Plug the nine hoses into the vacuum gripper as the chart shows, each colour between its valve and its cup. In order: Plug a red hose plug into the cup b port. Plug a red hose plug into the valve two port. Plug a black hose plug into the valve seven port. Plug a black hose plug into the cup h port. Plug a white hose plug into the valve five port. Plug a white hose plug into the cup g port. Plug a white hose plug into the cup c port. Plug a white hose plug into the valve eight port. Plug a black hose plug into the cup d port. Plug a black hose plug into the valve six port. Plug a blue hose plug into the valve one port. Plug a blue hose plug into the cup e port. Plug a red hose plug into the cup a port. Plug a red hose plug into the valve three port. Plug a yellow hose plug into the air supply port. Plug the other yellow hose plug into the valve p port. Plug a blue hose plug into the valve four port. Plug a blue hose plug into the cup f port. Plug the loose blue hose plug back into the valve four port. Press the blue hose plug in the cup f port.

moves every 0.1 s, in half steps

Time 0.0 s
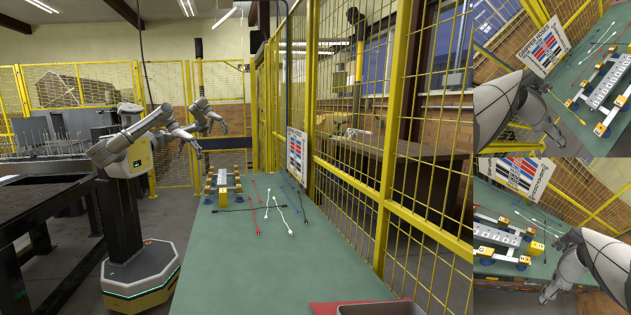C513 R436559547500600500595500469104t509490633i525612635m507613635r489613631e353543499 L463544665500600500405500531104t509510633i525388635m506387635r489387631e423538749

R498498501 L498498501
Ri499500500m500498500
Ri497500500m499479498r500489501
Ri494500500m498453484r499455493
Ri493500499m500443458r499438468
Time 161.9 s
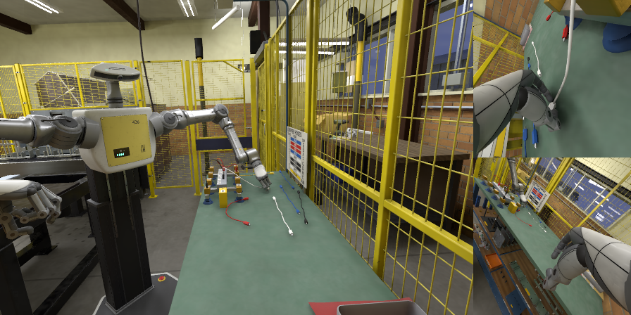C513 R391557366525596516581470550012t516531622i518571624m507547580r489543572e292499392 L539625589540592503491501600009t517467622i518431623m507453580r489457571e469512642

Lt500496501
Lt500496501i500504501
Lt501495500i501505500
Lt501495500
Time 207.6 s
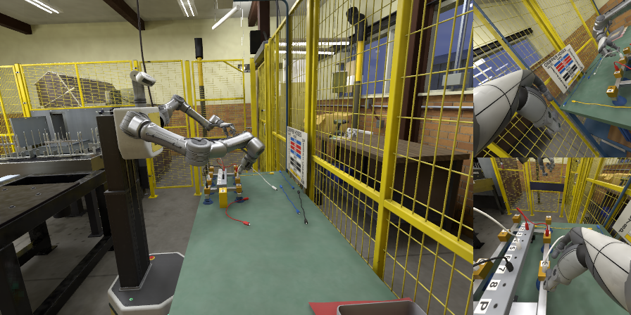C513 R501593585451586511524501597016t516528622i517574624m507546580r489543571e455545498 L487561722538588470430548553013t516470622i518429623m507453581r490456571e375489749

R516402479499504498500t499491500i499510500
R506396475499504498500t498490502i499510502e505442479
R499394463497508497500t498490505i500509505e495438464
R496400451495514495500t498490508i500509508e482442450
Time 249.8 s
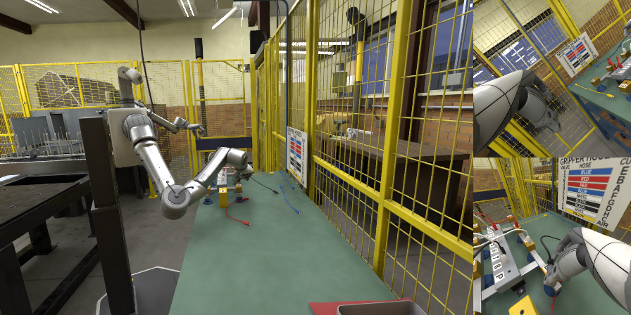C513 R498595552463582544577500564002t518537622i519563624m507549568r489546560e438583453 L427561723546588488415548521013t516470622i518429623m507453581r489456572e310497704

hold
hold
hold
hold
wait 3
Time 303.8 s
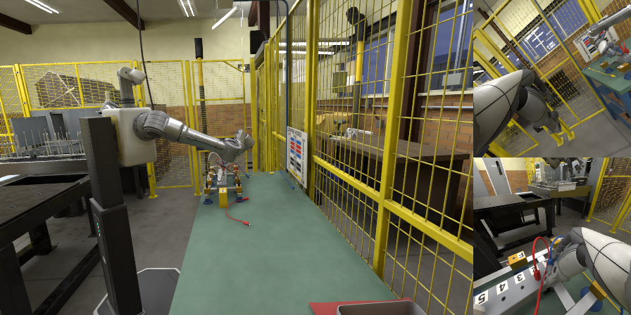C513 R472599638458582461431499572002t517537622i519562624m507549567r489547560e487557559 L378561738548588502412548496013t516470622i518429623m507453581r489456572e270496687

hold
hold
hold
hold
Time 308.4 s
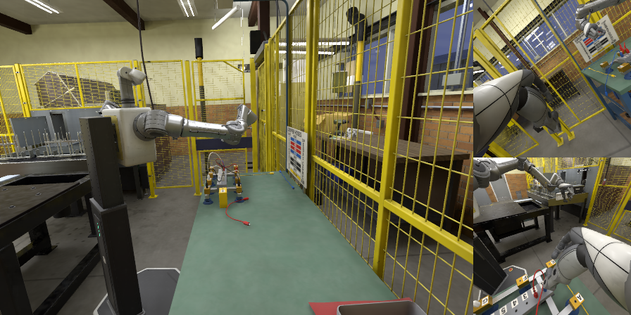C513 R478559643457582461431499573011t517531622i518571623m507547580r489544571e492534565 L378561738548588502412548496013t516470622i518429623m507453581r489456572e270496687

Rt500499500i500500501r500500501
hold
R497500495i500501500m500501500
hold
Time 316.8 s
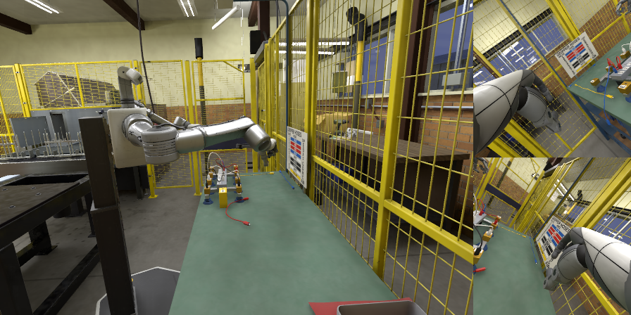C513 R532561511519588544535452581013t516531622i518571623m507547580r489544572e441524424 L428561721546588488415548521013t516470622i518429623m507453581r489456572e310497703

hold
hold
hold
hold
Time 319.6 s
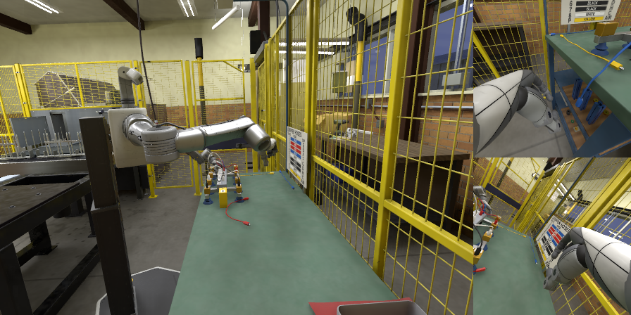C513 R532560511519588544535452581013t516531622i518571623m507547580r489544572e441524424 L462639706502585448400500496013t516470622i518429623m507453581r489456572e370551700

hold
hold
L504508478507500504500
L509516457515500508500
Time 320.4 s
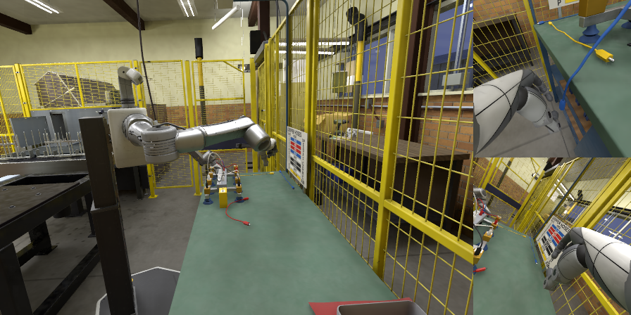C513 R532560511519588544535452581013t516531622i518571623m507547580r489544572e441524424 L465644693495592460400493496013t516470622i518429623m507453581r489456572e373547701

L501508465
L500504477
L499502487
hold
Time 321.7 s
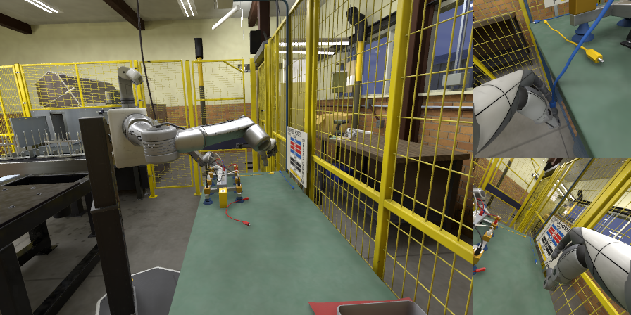C513 R532560511519588544535452581013t516531622i518571623m507547580r489544572e441524424 L465646688495592462400492495003t517463623i519435624m507453581r489456572e374546701

Lt501490496i502510494m500500496r500500497
Lt501486495i502513493r500500497
Lt501487495m500500497r500500497
Lt501488496m500500497r500500497
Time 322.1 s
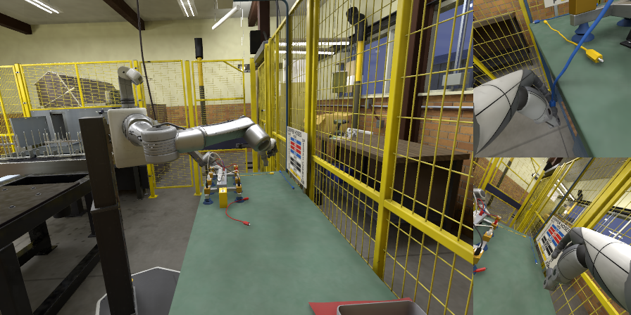C513 R532560511519588544535452581013t516531622i518571623m507547580r489544572e441524424 L465646688495592462400492495000t518461622i519436623m507453576r489456568e374546701

Lt501488496m500500497r500500497
Lt501488496m500500497r500500497
Lt501488496m500500497r500499497
Lt501488496m500500497r500499497
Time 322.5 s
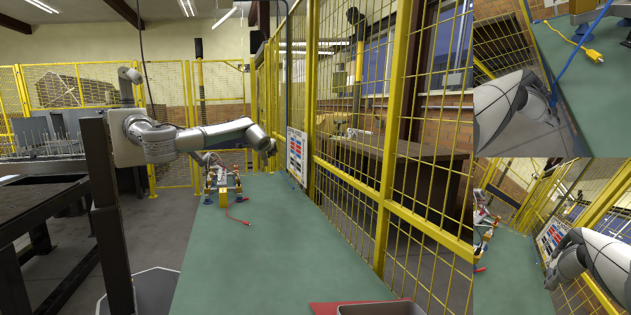C513 R532560511519588544535452581013t516531622i518571623m507547580r489544572e441524424 L465646688495592462400492495000t518461622i519436623m507453572r489456564e374546701

Lt501488496m500500497r500499497
L498496500t500488495m500499497
L498490501t500488495r500499498
L497480503t500488496m500499498
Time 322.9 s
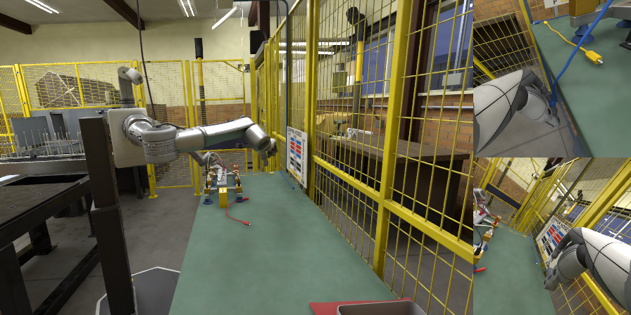C513 R532560511519588544535452581013t516531622i518571623m507547580r489544572e441524424 L465645688495592462400492495001t518461622i519436623m507452568r489455561e374546701

L497468505t500488496r500499499
L497458505t500488496
L497456505t500488496
L497470505t500488496
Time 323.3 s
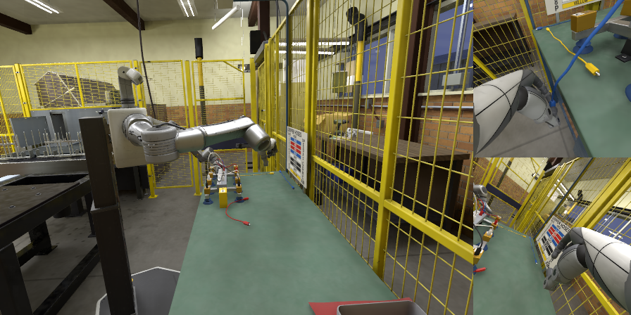C513 R532560511519588544535452581013t516531622i518571623m507547580r489544572e441524424 L464637689495592462400492495001t518461622i519436623m507452567r489454560e372539704

Lt500488496
Lt500488495
Lt500488495
Lt500488496
Lt500488496
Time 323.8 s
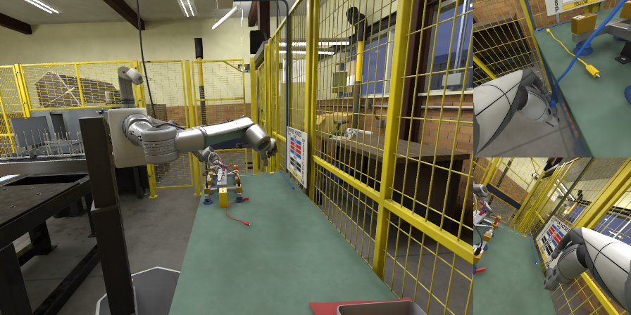C513 R532560511519588544535452581013t516531622i518571623m507547580r489544572e441524424 L464637689495592462400492495001t518461622i519436623m507452567r489454560e372538704

L495486503499500496500t500488496
L494464507497498489500t500488496
L491440512495492480500t500488496
L486420513495488472500t500488495
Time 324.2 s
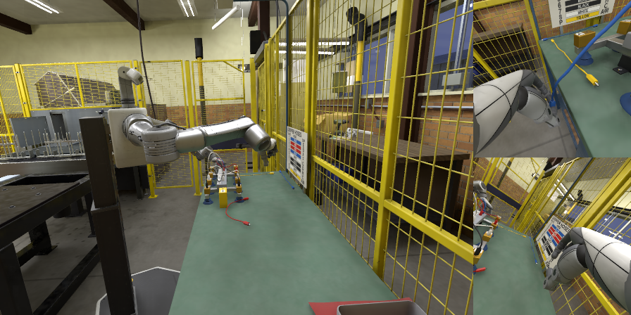C513 R532560511519588544535452581013t516531622i518571623m507547580r489544572e441524424 L464628691505592460400502492001t518461622i519436623m507452567r489454560e366537706

L481414510493484469500t500488495
L481412501493480471500t500488496
L482414491492486483500t500488496
L483416479489500501500t500488496
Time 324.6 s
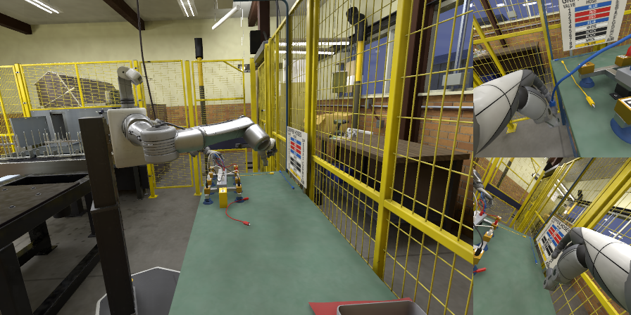C513 R531560511519588544535452581013t516531622i518571623m507547580r489544572e441524424 L461610690523588458403516481001t518461622i519436623m507452567r489454560e348534709

L482418466486516513500t500488496
L478422455488526515500t500488496
L473428444489532512500t500488495
L470434430489534510500t500488495
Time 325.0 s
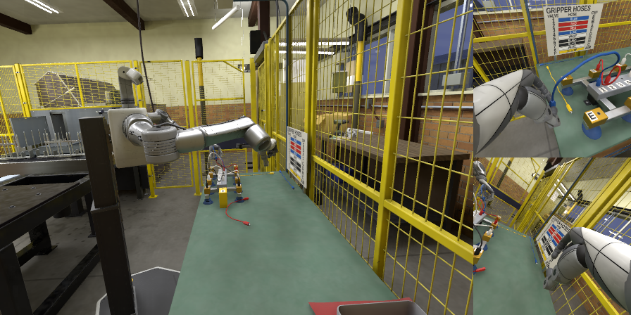C513 R532561511519588544535452581013t516531622i518571623m507547580r489544572e441524424 L456594679507585448400507498001t518461622i519436623m507452567r489454560e350517711

L469446420490530508500t500488496
L474464409493524504500t500488496
L479488406493518502500t500488496
L483512411496514501500t500488495
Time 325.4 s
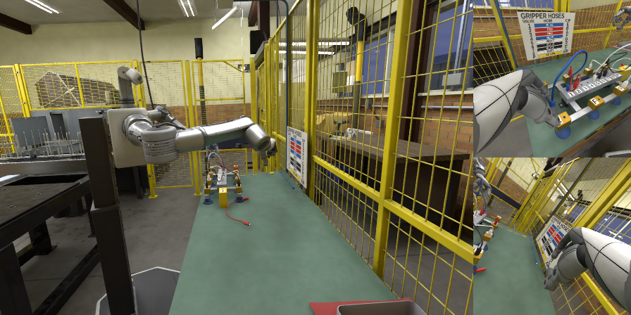C513 R532560511519588544535452581013t516531622i518571623m507547580r489544572e441524424 L451589661496583444401504513001t518461622i519436623m507452567r489454560e352510710

L488532435498508501500t500488495
L492544467498504501500t500488496
L496538493t499488496
L498522501t499488496
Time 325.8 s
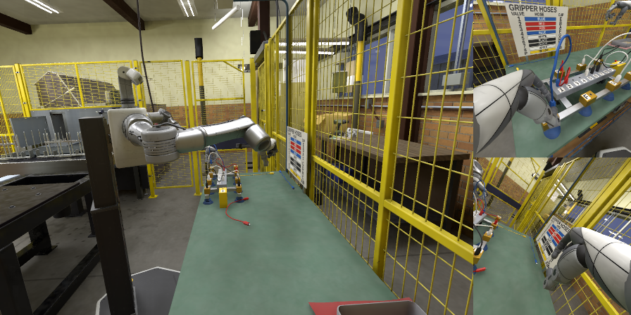C513 R532560511519588544535452581013t516531622i518571623m507547580r489544572e441524424 L450597654494582443401504516001t518461622i519436623m507452567r489454560e356516710

L498504501t499488495
Lt499488495
Lt499488496
L498498500t499488496
L498500500500498500500t499488496
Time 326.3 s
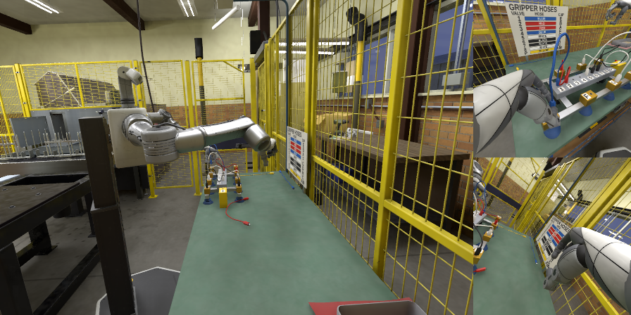C513 R532560511519588544535452581013t516531622i518571623m507547580r489544572e441524424 L450597654494582443401504516001t518461622i519436623m507452567r489454560e356517710

L500504500501492504500t499488495
L500510502500486508500t499488495i502512495
L500512500500488508500t499488496
L500512500t499488496
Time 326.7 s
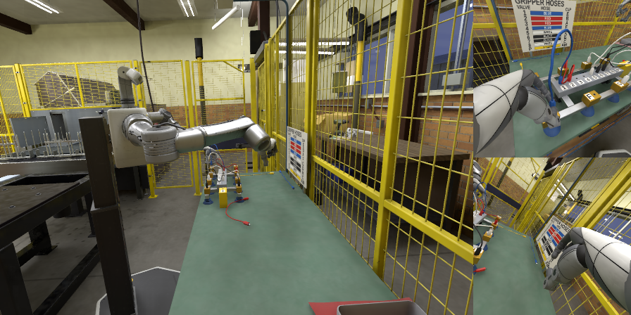C513 R532560511519588544535452581013t516531622i518571623m507547580r489544572e441524424 L450598654494582443400500510001t518461622i519436623m507452567r489454560e357516710

L498510500t499488495
L498510500t499488495
L498508500t499488495
L498506501t499488495
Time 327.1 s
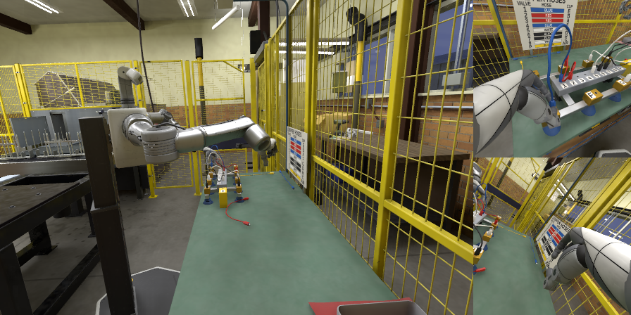C513 R532560511519588544535452581013t516531622i518571623m507547580r489544572e441524424 L451601654494582443400499509001t518461621i519436623m507452567r489454560e358517710

L496504501t499488495
Lt499487495
L498502500t499487496
Lt499487496
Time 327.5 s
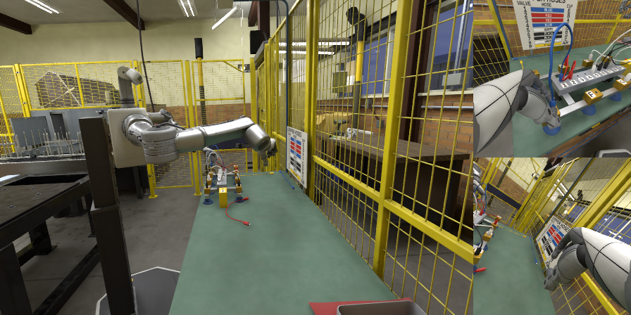C513 R532560511519588544535452581013t516531622i518571623m507547580r489544572e441524424 L450601654494582443400499509001t518462621i519437623m507452567r489454560e358517710

Lt500485494i503514493
L498504500t500480492i504519490
L498508500t501479491i504519489
L498510500t501479491
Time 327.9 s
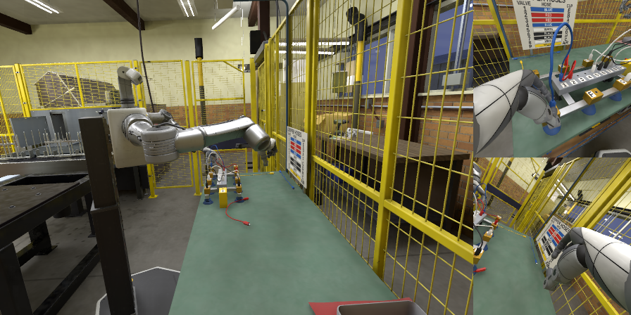C513 R532560511519588544535452581013t516531622i518571623m507547580r489544572e441524424 L450602654494582443400499509001t518462622i519437623m507452567r489454560e358518710

L498512501t500478491
L498514501t500479491
L498514501t500479492
L498512500t500479491
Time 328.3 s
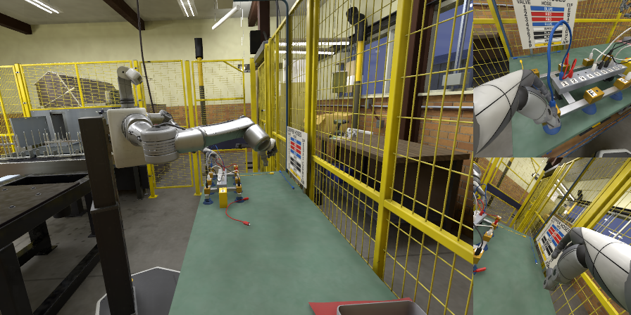C513 R532560511519588544535452581013t516531622i518571623m507547580r489544572e441524424 L450603654494582443400499509001t518462621i519437623m507452567r489454560e358519710

Lt500478491
Lt500478491
Lt500478492i504519490
Lt500484494i503515493
L498502500t500494498i501505498
L498500500t500501500i500499500
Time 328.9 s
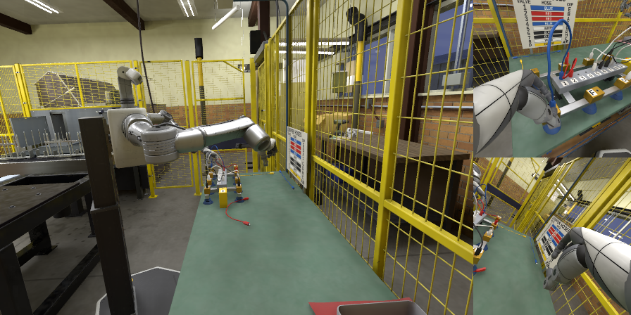C513 R532560511519588544535452581013t516531622i518571623m507547580r489544572e441524424 L450603654494582443400499508001t518462621i519437623m507452567r489454560e358519710

L498498500
L498494501t500501500
L499480512i500499500
L498462522t500502500i500497500
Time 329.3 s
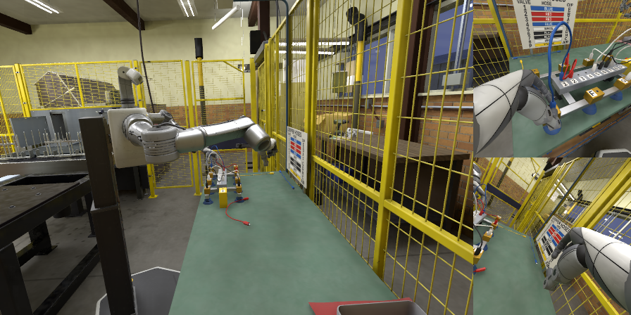C513 R532560511519588544535452581013t516531622i518571623m507547580r489544572e441524424 L451602655494582443400499509005t517464622i519436623m507452567r489454560e358518710

L498440532t499505500i499494500m500501504r500501503
L497424534t499502500i499497500m500501506r500502506
L495408534500500498500t499504501i499496501m500500506r500503507
L493402529t499506501i499494501m500500507r500501506
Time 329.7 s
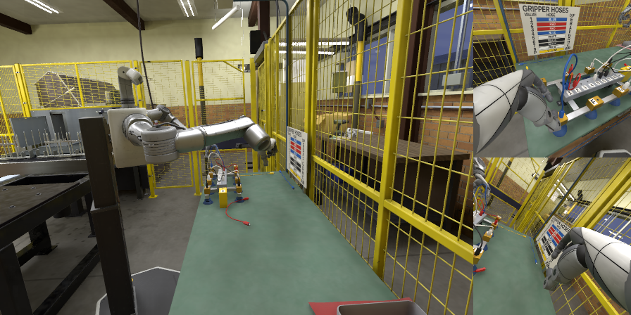C513 R532560511519588544535452581013t516531622i518571623m507547580r489544572e441524424 L451587662495582443400500508010t517468622i518431623m507453573r489456566e353507710

L486398530501500496500t499510500i499491500m500500506r500500505
L481402534502500492500t498511500i499489500m500500505
L475414551506500485500t498511503i499489503
L468430570510500478500t498511506i500490506
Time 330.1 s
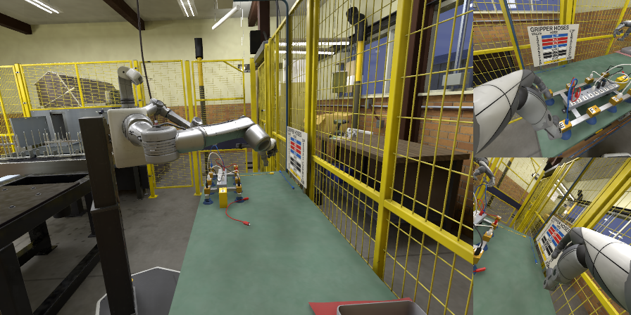C513 R532560511519588544535452581013t516531622i518571623m507547580r489544572e441524424 L448567670501584446400506508029t514481623i517417625m507453580r489456571e342496709

L460450585513500472500t497514509i500490509
L456468590518498470500t498509507i500493507
L456484592520498470500
L456492590522498471500
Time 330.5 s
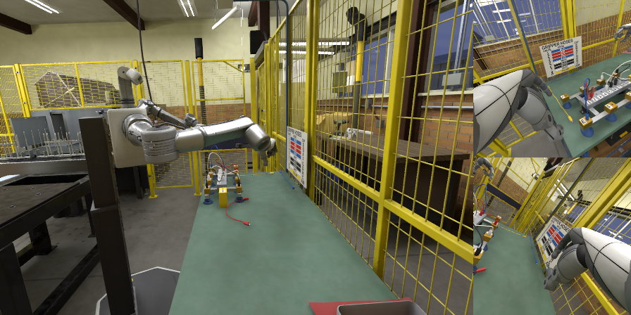C513 R532560511519588544535452581013t516531622i518571623m507547580r489544572e441524424 L440559688519588456404525509047t512493633i516407634m507453580r489456571e325496707

L457498588525498473500
L457502586527498474500t501496498i500502498
L457504586529498476500t502492493i500505495
L460504585529498476500t503489490i500508492
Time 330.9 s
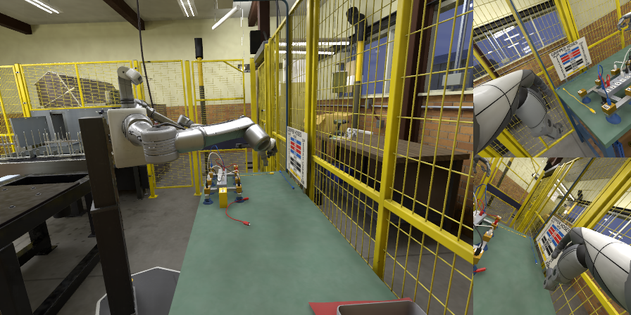C513 R532560511519588544535452581013t516531622i518571623m507547580r489544572e441524424 L432559708536589474410541514040t513488630i516410632m507453580r489456571e314496704

L464502575528498480500t502490492i500509492
L470502562522498485500t502491496i501509495
L480502536515500491500t501494499i501509498
L493500513t501496500
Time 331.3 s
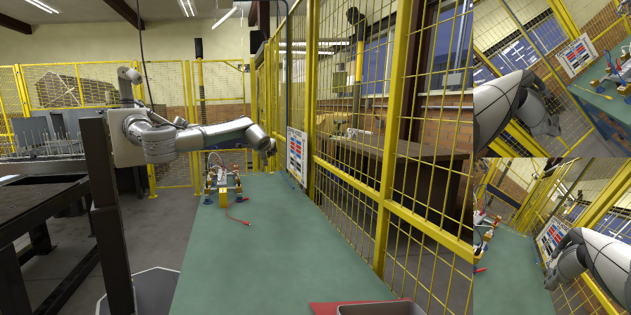C513 R532560511519588544535452581013t516531622i518571623m507547580r489544572e441524424 L427560721546588488415548521023t515476622i517422624m507453580r489456571e310495702

Li500506500
Lt500497500i500505500
Lt501496500
Lt501496500
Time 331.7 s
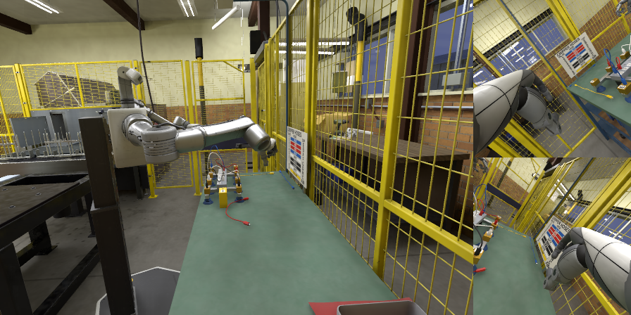C513 R532560511519588544535452581013t516531622i518571623m507547580r489544572e441524424 L427560721546588488415548521016t516473622i518429624m507453580r489456571e310495702

Lt500497499i501504498m500500499
R497502497498500500500 Lt500498500i500500499m500501500
R495514495495500503500 Li500499500
R492530492490500506500e505504503 Lm500500501
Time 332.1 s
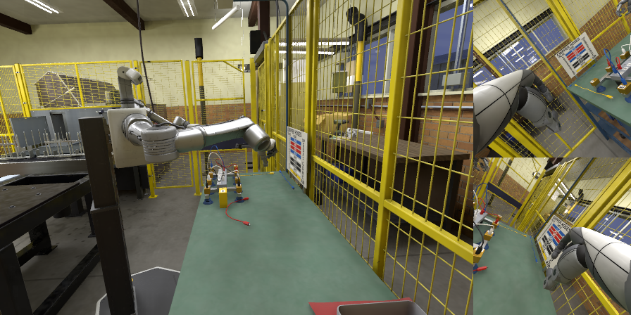C513 R531562511518589542535454581013t516531622i518571623m507547580r489544572e441523424 L427560721546588488415548521012t516469622i518430623m507453580r489456571e310495702

R489544487483500508500e505506503
R487558480477502509500e503510503
R482572473470502511500e505504503
R477582467464502511500e505504503
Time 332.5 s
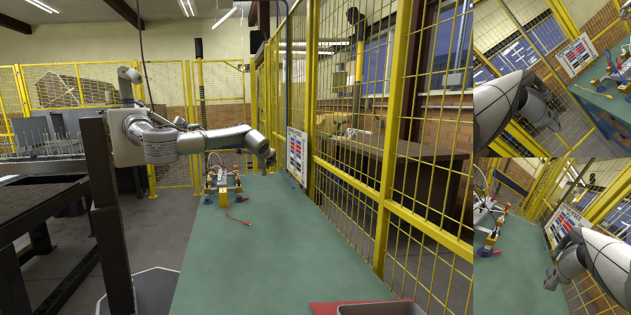C513 R529572507513594531538466586013t516531622i518571623m507547580r489544572e441525424 L427560721546588488415548521012t516469622i518429623m507453580r489456571e310494702

R475588461460504510500e505506503
R475588454456508511500e505504503
R472588447452508508500e505504503
R471584443449510506500e503510503
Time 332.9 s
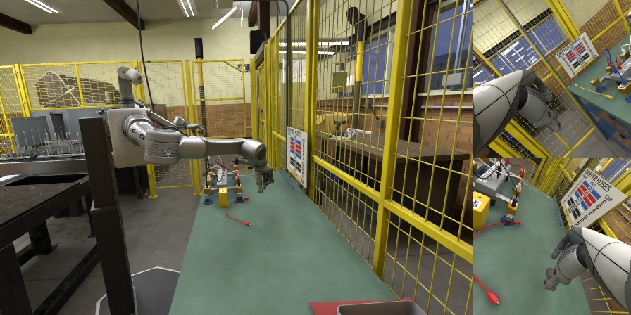C513 R524593496505600497543500590013t516531622i518571623m507547580r489544572e442526425 L427560721546588488415548521012t516469622i518429623m507453580r489456571e310495702

R472578441448512501500e503510503
R474570442448512495500e505506503
R475560446449512489500e505506503
R477548453453512484500e503512503
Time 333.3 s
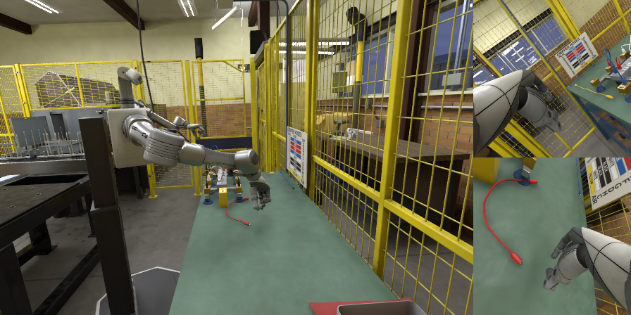C513 R519609483505592461551531580013t516531622i518571623m507547580r489544572e443527425 L427560721546588488415548521012t516469622i518429623m507453580r489456571e310495702

R479534462458510479500e503510503
R478524472464508472500e501512502
R479514484469506467500e503510503
R478508496476502465500e503510503
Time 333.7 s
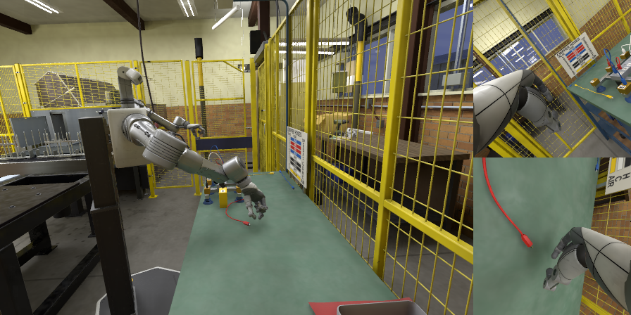C513 R515614476515579440562540568013t516531622i518571623m507547580r489544572e443528426 L427560721546588488415548521012t516469622i518429623m507453580r489456571e310495702

R478500507483498463500e501510502
R473494516491496463500e501506502
R471490526497494462500e501508502
R469488531503492466500e501510502
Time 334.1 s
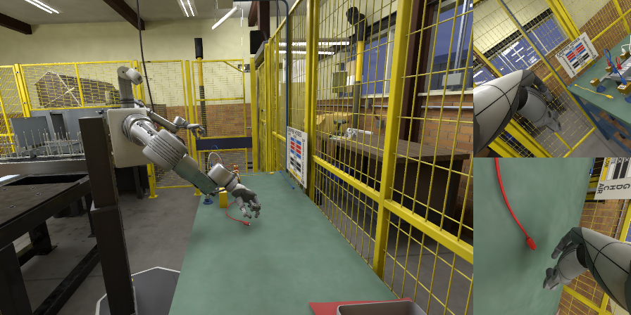C513 R511613479537564433571526565013t516531622i518571623m507547580r489544572e443529426 L427560721546588488415548521012t516469622i518429623m507453580r489456571e310495702

R469486531506492469500e503506503
R469486531509492471500e501508502
R469484531510490476500e498506500
R470486529511490482500e500502500
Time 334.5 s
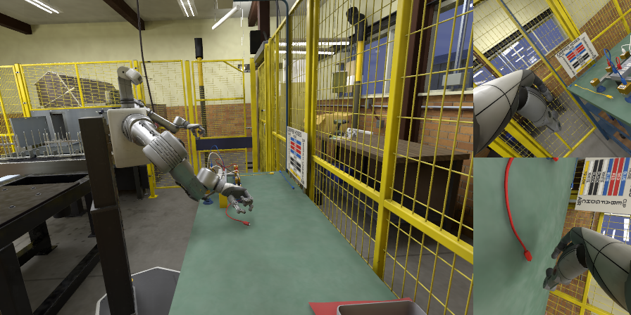C513 R505610486554559440570507571013t516531622i518571623m507547580r489544572e443530426 L427560722546588488415548521012t516469622i518429623m507453580r489456571e310495702

R476488523510494486500e502502500
R481490516507496489500e503504503
R487494511506496493500e500506502
Re500504502
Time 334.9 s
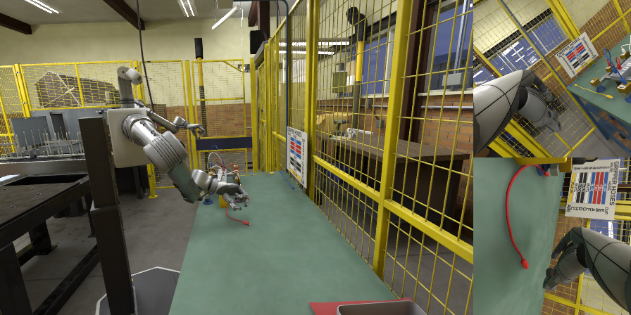C513 R501607491561558446568497573013t516531622i518571623m507547580r489544572e443531426 L427560722546588488415548521012t516469622i518429623m507453580r489456571e310495702

hold
R499498498
hold
R499498498500500498500
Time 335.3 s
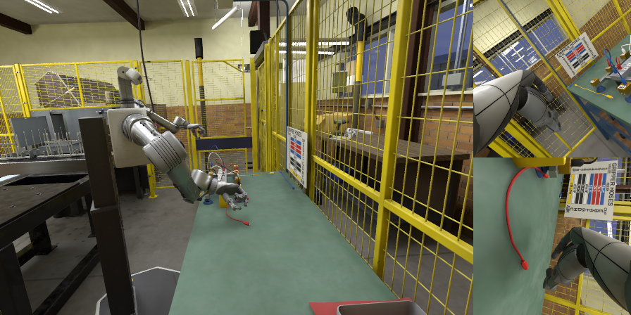C513 R501607491561558446567497574013t516531622i518571623m507547580r489544572e443531426 L427560721546588488415548521012t516469622i518429623m507453580r489456571e310495702

R501512494
R508532485
R512550478500498500500
R515558475
